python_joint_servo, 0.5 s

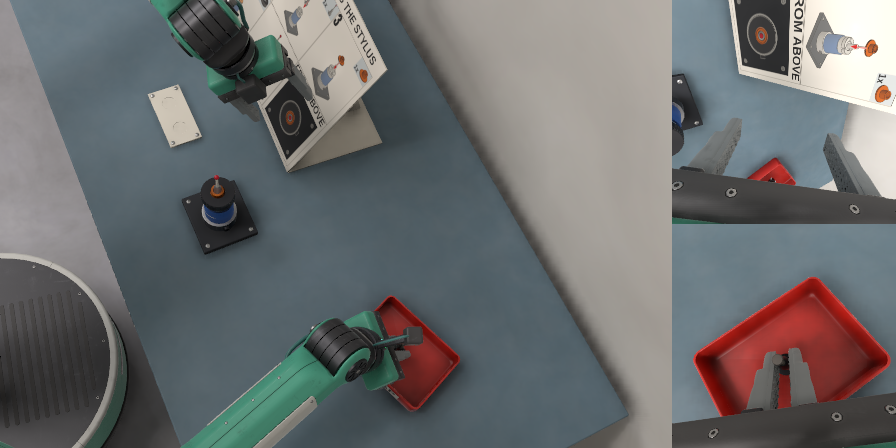R joints 44 34 -47 74 -146 55 26, 790 -305 43, 62 3 -78, 8 -100 2, 11. L joints 82 32 -86 101 59 -73 -24, 677 76 236, 48 -14 -86, 87 -7 49, 81. Torso joints 746. Camera 483 -502 1232, 21 34 -92, 95 -28 11
right.servo_j([0.764, 0.585, -0.821, 1.294, -2.549, 0.966, 0.461])
right.gripper.move(0.011)
left.servo_j([1.437, 0.554, -1.493, 1.757, 1.029, -1.282, -0.425])
left.gripper.move(0.081)
torso.move(0.746)

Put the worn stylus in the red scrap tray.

right.servo_j([0.758, 0.576, -0.824, 1.270, -2.555, 0.943, 0.457])
right.gripper.move(0.007)
left.servo_j([1.437, 0.553, -1.493, 1.755, 1.030, -1.281, -0.427])
